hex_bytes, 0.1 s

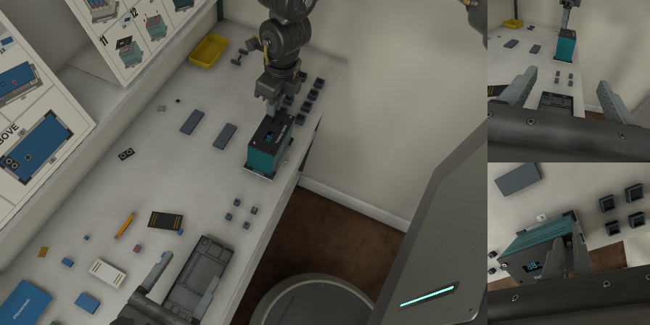R 85 621 520, 0 100 -1, 58 1 82, 13. L -79 602 137, 45 14 88, 89 0 -46, 84. Base. Camera 1585, 2 86 51, 100 -2 0

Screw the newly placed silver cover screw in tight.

7FF8008007FB80B6D1E1D8008008008008008003CE800800800
